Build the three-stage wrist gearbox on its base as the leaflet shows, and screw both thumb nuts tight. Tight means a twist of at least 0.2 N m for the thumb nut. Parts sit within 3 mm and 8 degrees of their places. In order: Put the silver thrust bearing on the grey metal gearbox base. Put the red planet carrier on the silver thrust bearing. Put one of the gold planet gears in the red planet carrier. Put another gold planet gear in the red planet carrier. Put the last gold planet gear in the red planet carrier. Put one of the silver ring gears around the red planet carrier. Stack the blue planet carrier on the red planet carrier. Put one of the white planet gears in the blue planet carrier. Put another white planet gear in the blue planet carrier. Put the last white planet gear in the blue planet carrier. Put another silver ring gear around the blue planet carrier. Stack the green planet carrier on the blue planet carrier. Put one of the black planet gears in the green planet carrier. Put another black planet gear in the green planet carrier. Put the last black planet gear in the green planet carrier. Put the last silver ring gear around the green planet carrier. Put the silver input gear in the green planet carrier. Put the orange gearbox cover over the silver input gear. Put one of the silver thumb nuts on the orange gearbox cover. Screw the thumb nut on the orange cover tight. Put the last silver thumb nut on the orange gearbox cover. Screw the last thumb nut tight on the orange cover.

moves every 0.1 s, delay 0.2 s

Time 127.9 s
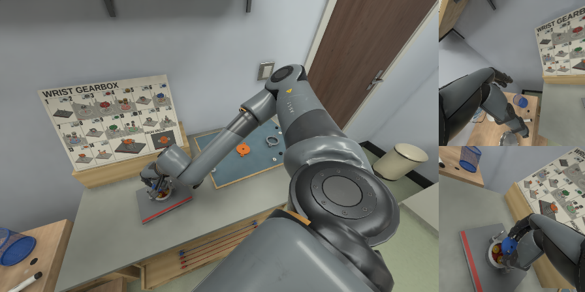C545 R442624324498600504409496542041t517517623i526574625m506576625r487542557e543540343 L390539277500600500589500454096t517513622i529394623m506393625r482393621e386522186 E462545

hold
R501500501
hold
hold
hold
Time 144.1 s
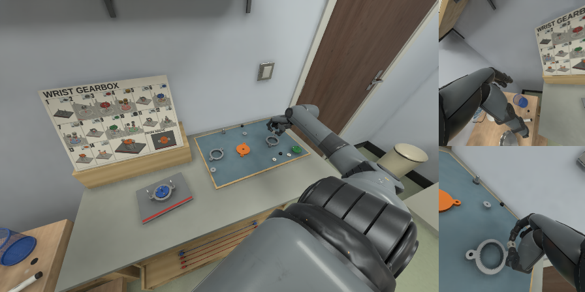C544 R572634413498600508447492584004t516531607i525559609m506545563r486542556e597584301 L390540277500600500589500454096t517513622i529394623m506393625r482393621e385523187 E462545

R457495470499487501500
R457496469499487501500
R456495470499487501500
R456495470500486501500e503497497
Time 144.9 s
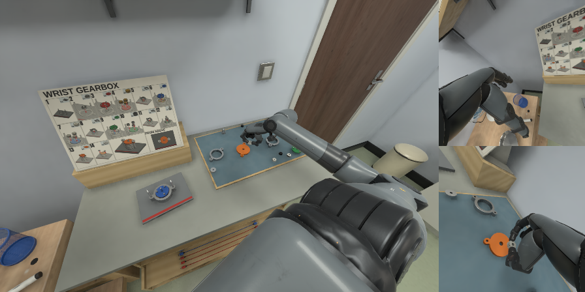C544 R534629386496600506419493558004t516531607i525559609m506545563r486542556e601584293 L390540277500600500589500454096t517513622i529394623m506393625r482393621e386523187 E462545

R457495471500486500500
R457495471500486500500
R457494470499487501500
R457493470499487501500
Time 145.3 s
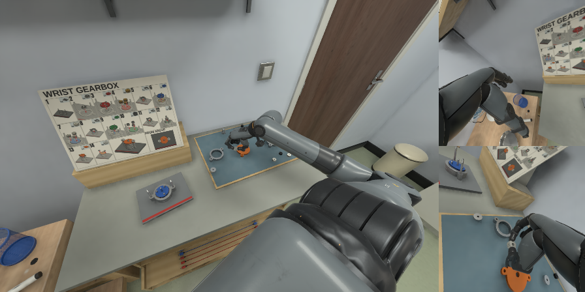C544 R518627375495600504410494543004t516531607i525559609m506545563r486542556e600584296 L390540277500600500589500454096t517513622i529394623m506393625r482393621e386523187 E462545

R458494471500486501500
R458494471500486500500
R457494471500487500500
R457494471500488501500e478511519
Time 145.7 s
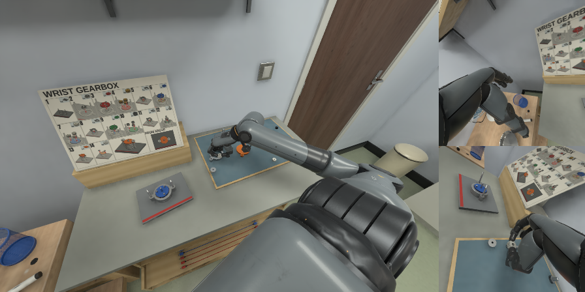C544 R497624360494600503402493521004t516531607i525559609m506545563r486542556e596584303 L390540277500600500589500454096t517513622i529394623m506393625r482393621e386523187 E462545

R457494470500487501500e474515518
R456494470500487501500e471513520
R456494470499488501500e468511520
R457494470499488501500e465511519
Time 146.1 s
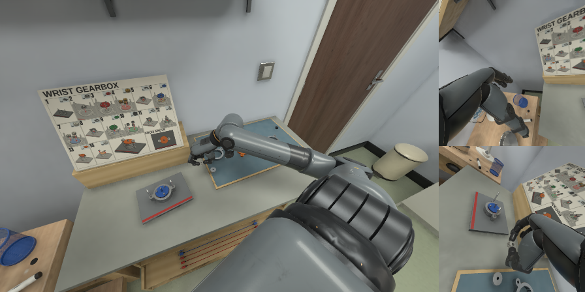C544 R478622346494600502400494501004t516531607i525559609m506545563r486542556e586588312 L390539277500600500589500454096t517513622i529394623m506393625r482393621e386523187 E462545

R458495470500488500500
R458496470500489500500
R461500473500490501500
R467507476500490501500t503509496i499490493r500501500
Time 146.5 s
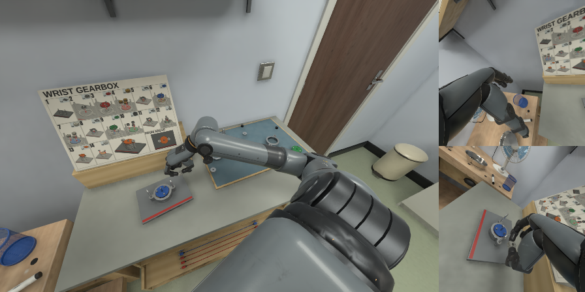C544 R459620333494600500402494482004t516531607i525559609m506545563r486542556e570593320 L390540277500600500589500454096t517513622i529394623m506393625r482393621e386523187 E462545

R478514484500491501500
R490520492500493501500
R497523497
R500522500499499500500
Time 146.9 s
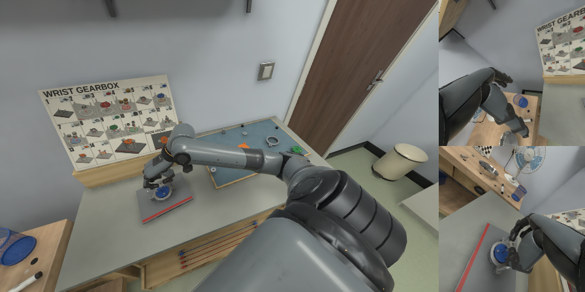C544 R445623323494600499405494468004t516531607i525559609m506545563r486543556e557596324 L390540277500600500589500454096t517513622i529394623m506393625r482393621e386523187 E462545

R501514501
hold
hold
hold
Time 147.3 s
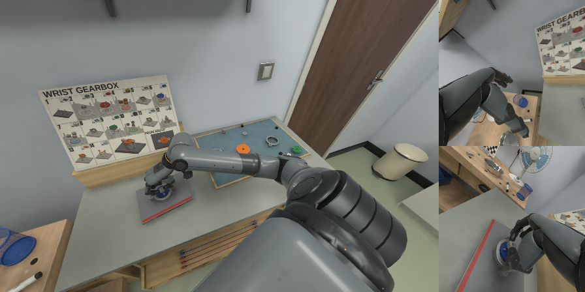C544 R444631322494600498407494465004t517531607i525559609m506545563r486543556e556598322 L390540277500600500589500454096t517513622i529394623m506393625r482393621e385523187 E462545

hold
R501502500
R501504500
R501505500
R501506500
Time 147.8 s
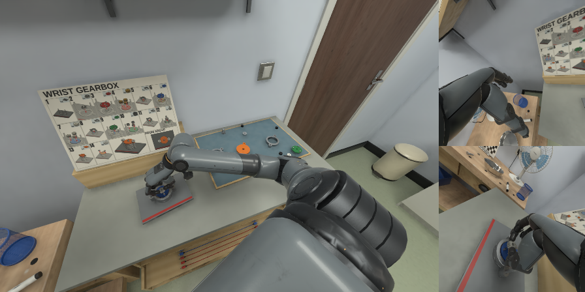C544 R444632322494600498407494465004t517531607i525559609m506545563r486543556e556598322 L390540277500600500589500454096t517513622i529394623m506393625r482393621e386523187 E462545

R501506500
R501505500
R501504500
R500503500
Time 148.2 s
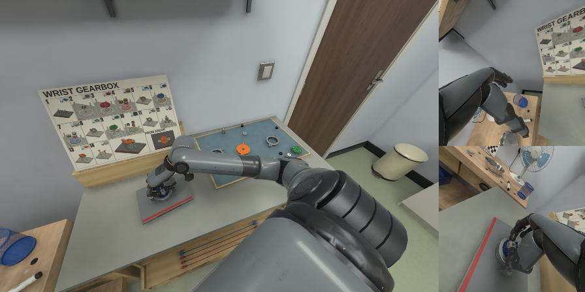C544 R445634322494600498407494465004t517531607i525559609m506545563r486543556e557599321 L390540277500600500589500454096t517513622i529394623m506393625r482393621e386523187 E462545

R500503500
R500502500
R500502500
R500503500
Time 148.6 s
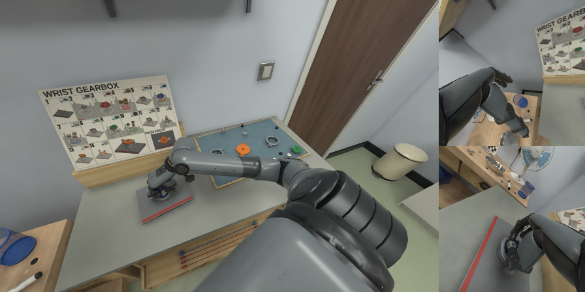C544 R445636322494600498407494465004t517531607i525559609m506545563r486543556e557599321 L390540277500600500589500454096t517513622i529394623m506393625r482393621e386523187 E462545

R500503500
R500503500
hold
hold
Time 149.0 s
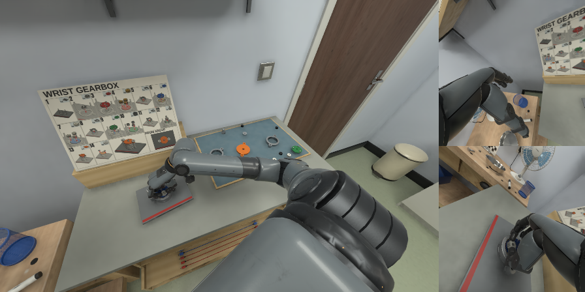C544 R445637322494600498407494465004t517531607i525559609m506545563r486543556e557600321 L390540277500600500589500454096t517513622i529394623m506393625r482393621e386523187 E462545

Rt503508497i499491494
Rt502504499i500496498
Rt500499500i500501500
hold
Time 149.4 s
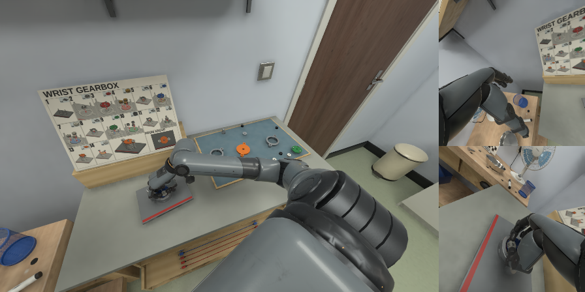C544 R445638322494600498407494465004t517531607i525559609m506545563r486543556e557600321 L390540277500600500589500454096t517513622i529394623m506393625r482393621e386523187 E462545

Rt499498500i500502500
Rt500498500i500502500
Rt500495501i501504500
Rt500496500m500500501
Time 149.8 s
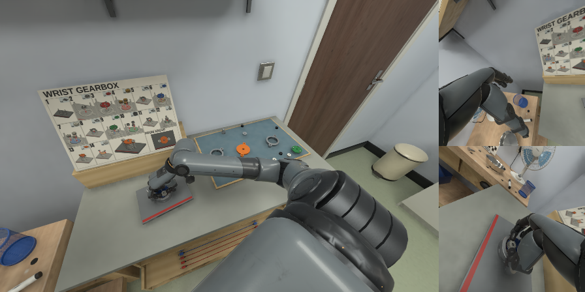C544 R445638322494600498407494465006t517530608i525560609m506545563r486543556e557600321 L390540277500600500589500454096t517513622i529394623m506393625r482393621e386523187 E462545

Rt500499500i500504500m500499505r500499504
Rm500498507r500499505
Rm500499507r500499505
R500493500m500500506r500499505
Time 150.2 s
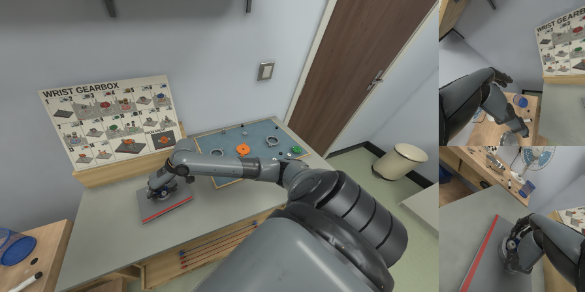C544 R445638322494600498407494465012t517525608i526564609m506544565r486543557e557600321 L390540277500600500589500454096t517513622i529394623m506393625r482393621e386523187 E462545

R500482500m500501505r500498504
R500472500
R500468500500501500500r500499502
R503473503500505500500m500500501r500500502
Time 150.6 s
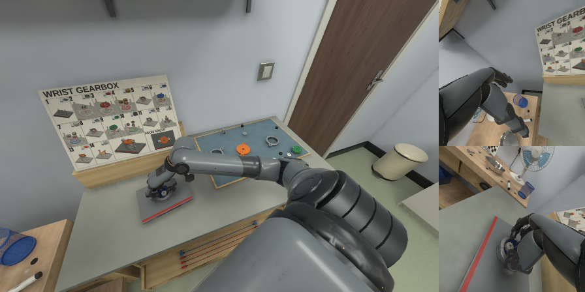C544 R445634322494600498407494465011t517526608i526566609m506543573r487541564e557599321 L390540277500600500589500454096t517513622i529394623m506393625r482393621e386523187 E462545

R508480508500509500500
R515488514500512500500m500500501
R522493522500513500500e522498493
R526497527500514500500
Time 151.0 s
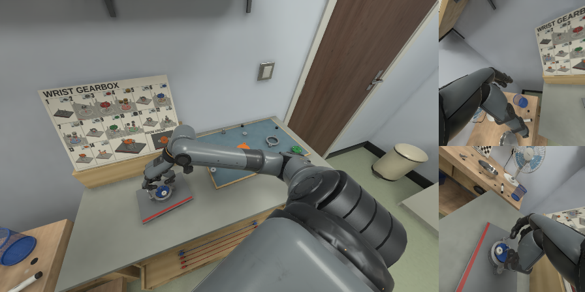C544 R446622324493600499404493472011t517527608i526566609m506544574r487540566e558596324 L390540277500600500589500454096t517513622i529394623m506393625r482393621e386523187 E462545

R529501530500514500500
R529503531500514500500
R529504530500515499500
R529505530501516499500
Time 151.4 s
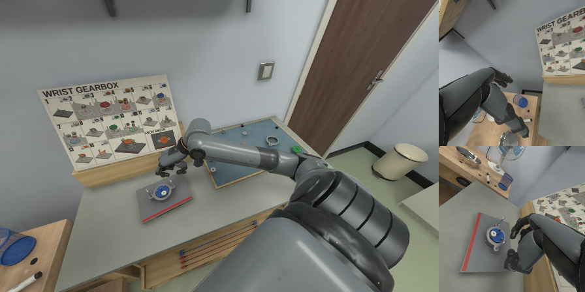C544 R457620335493600500401493492012t517527608i526566609m506544575r487540566e569594320 L390539277500600500589500454096t517513622i529394623m506393625r482393621e386523187 E462545

R530505530501516500500
R531505529500516500500
R531505528500516500500
R532505527500516500500
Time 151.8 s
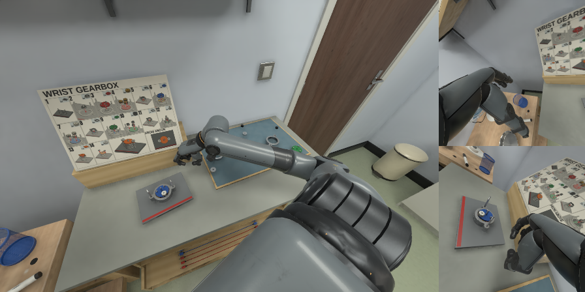C544 R470622349493600502402493516012t517527608i526566609m506544575r487540566e580592314 L390539277500600500589500454096t517513622i529394623m506393625r482393621e386523187 E462545

R534505525500517499500
R535505522500517499500
R537505521501517499500e513503479
R538505519501517499500
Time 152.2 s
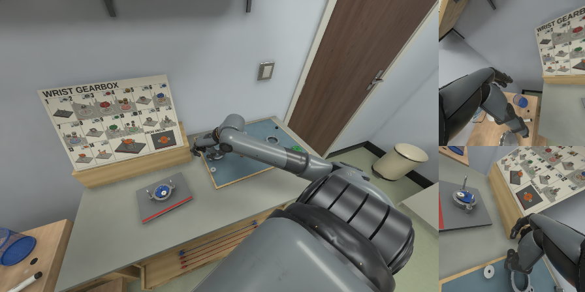C544 R484624361494600503409493540012t517527608i526566609m506544575r487540566e587591308 L390539277500600500589500454096t517513622i529394623m506393625r482393621e386523187 E462545

R539505516500517500500
R539505513500517500500
R540505510500517499500
R541505508500517499500
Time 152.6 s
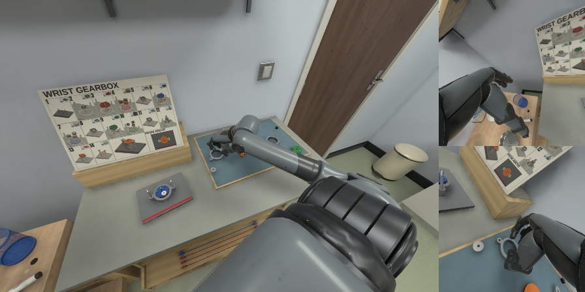C544 R501626369495600505422493562012t517527608i526566609m506544575r487540566e593592298 L390540277500600500589500454096t517513622i529394623m506393625r482393621e386523187 E462545

R542505506500517499500
R542505504501516499500
R542505502501516500500
R541505500500516500500
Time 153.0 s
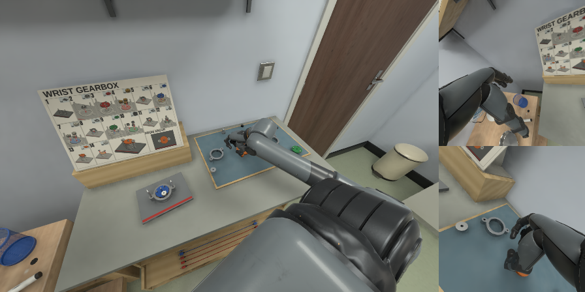C544 R519629373496600506440493580012t517527608i526566609m506544575r487540566e598593287 L390540277500600500589500454096t517513622i529394623m506393625r482393621e386523187 E462545

R541504498500516499500
R542504498500516499500
R542505499500515500500
R542505499500515500500
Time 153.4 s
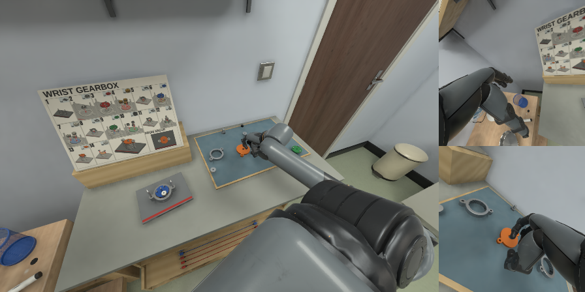C544 R537631374498600507462493592012t517527608i526566609m506544575r487540566e600594275 L390539277500600500589500454096t517513622i529394623m506393625r482393621e385523187 E462545

R542506498500515499500
R538507498500514499500
R533508499500513500500
R525508499500513500500
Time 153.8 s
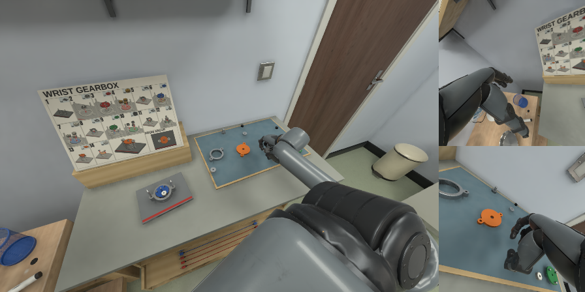C544 R556633373499600507484493598012t517527608i526566609m506544575r487540566e600595265 L390539277500600500589500454096t517513622i529394623m506393625r482393621e385523187 E462545

R516509499500513499500
R507506500500509499500
R502503500
hold
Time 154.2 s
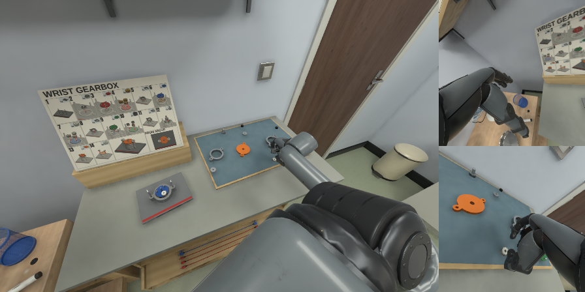C544 R567636373500600507504493600012t517527608i526566609m506544575r487540566e597598260 L390539277500600500589500454096t517513622i529394623m506393625r482393621e385523187 E462545

hold
R501509500499500500500t500499500i500501500
R501518500
R500519500i500501500
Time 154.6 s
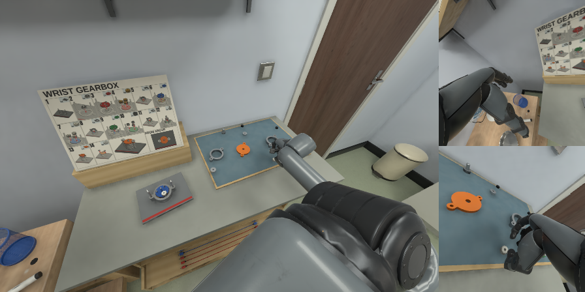C544 R568637373501600507507493600012t517527608i526566609m506544575r487540566e597599260 L390540277500600500589500454096t517513622i529394623m506393625r482393621e386523187 E462545

R499516500e498502499
R499509500
hold
hold
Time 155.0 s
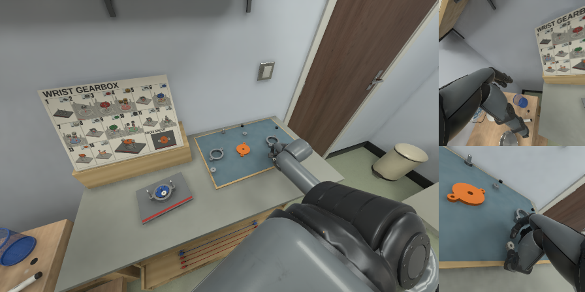C544 R568645373501600506507494600013t517526608i526567609m506544575r487540566e595600260 L390540277500600500589500454096t517513622i529394623m506393625r482393621e386523187 E462545

hold
Rt501505500i500495500
hold
Ri499495500
Rt500502500i499495500
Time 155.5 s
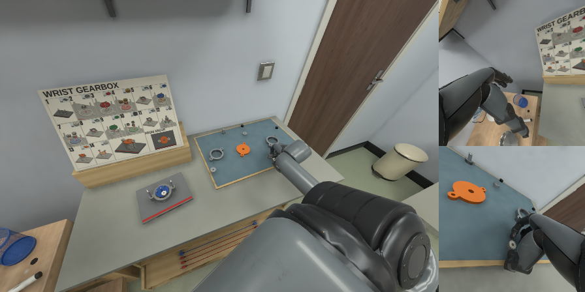C544 R568646373501600506507494600012t517526608i526566609m506544575r487540566e595600260 L390540277500600500589500454096t517513622i529394623m506393625r482393621e386523187 E462545

Rt500501500i500495500
Rt500498500i500499500
Rt501501498i500497498m500500499r500500499
Rt501506497i500495496m500500497r500500497
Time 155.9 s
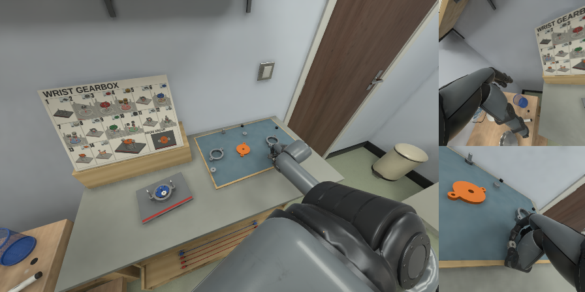C544 R568646373501600506507494600005t517530608i525560610m506544575r487540566e595600260 L390539277500600500589500454096t517513622i529394623m506393625r482393621e386523187 E462545

Rt501509496i499492495
Rm500500497r500500497
Rt501509497i499491496m500500497r500500497
Rm500500497
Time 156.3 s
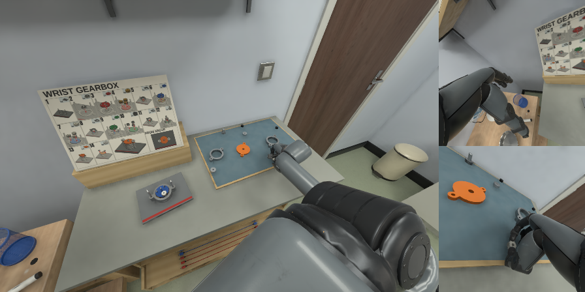C544 R568646373501600506507494600004t517531607i525559608m506544572r487540564e595600260 L390540277500600500589500454096t517513622i529394623m506393625r482393621e386523187 E462545

Rt502509497m500500497r500500497
Rm500500497r500500497
hold
R500496500i499491495m500500497r500501497
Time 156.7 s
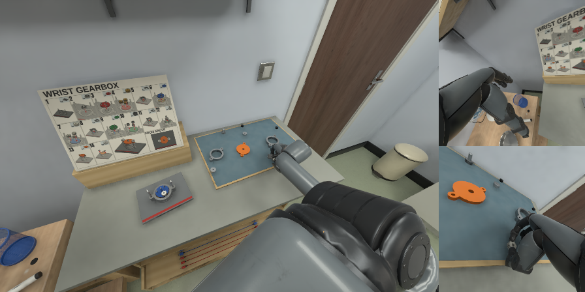C544 R568646373501600506507494600004t517531607i525558609m506544569r487540561e595600260 L390540277500600500589500454096t517513622i529394623m506393625r482393621e386523187 E462545

R499488500500499500500
R492482501500496500500
R481480502500493500500t502510496m500501498r500501499
R468481503500492500500
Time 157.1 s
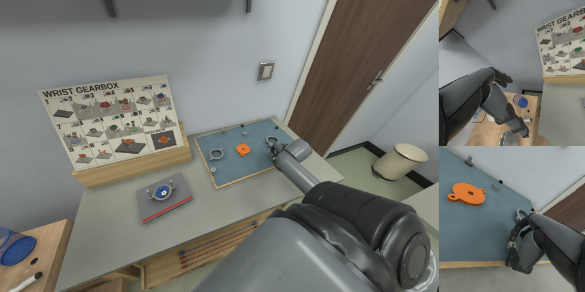C544 R568643373501600506506494600004t517531607i525558609m506544566r487541557e596600260 L390540277500600500589500454096t517513622i529394623m506393625r482393621e386523187 E462545

R457485504499492500500
R451489505499491500500
R449491505500490500500
R449492505500490501500
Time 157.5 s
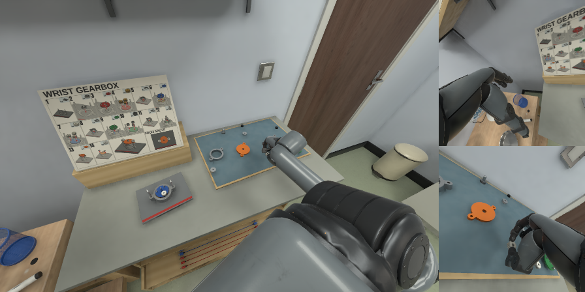C544 R554635374500600506495494600004t517531607i525558609m506545564r487542557e597599267 L390539277500600500589500454096t517513622i529394623m506393625r482393621e385523187 E462545

R449493504500490501500
R449494503500490500500
R449493502500489500500e488502531
R449493498500489501500e487502529
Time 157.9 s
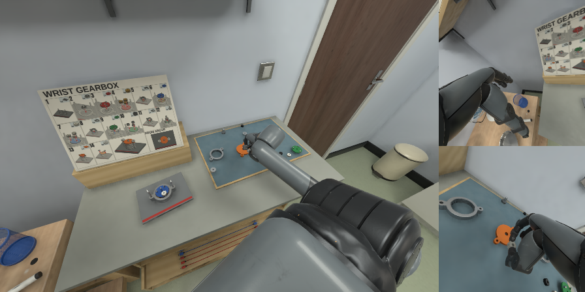C544 R532632376499600506480494598004t517531607i525558609m506545564r487542557e593602279 L390539277500600500589500454096t517513622i529394623m506393625r482393621e386523187 E462545

R449493495500489501500
R450492492500489500500
R451492488500489500500
R452493484500489501500
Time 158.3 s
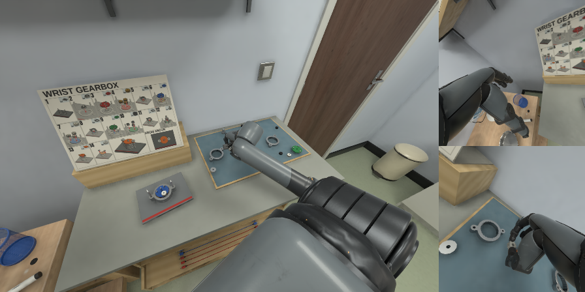C545 R509629375499600506464494593004t517531607i525558609m506545564r487542557e586603292 L390539277500600500589500454096t517513622i529394623m506393625r482393621e386523187 E462545

R453493480500489501500
R454492477500489501500
R456492474500489501500
R459492470500489500500
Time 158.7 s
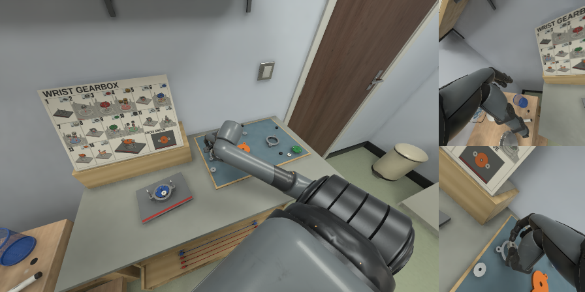C544 R488626368498600506449494586004t517531607i525558609m506545564r487542557e577605301 L390539277500600500589500454096t517513622i529394623m506393625r482393621e386523187 E462545

R461493468500490500500
R462493466499490501500
R462493465499490501500
R462493465500490500500
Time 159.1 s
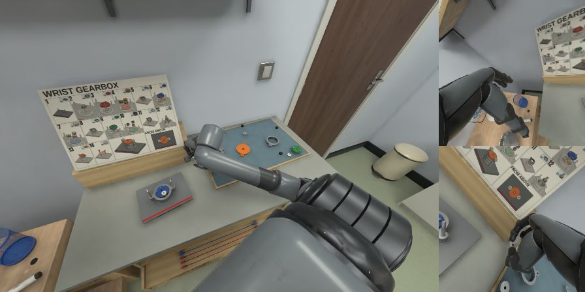C544 R470623355497600506436494577004t517531607i525558609m506545564r487542557e567607306 L390539277500600500589500454096t517513622i529394623m506393625r482393621e386523187 E462545

R463495465500490500500
R465499467499491500500
R470504471499491500500
R479511479500492501500
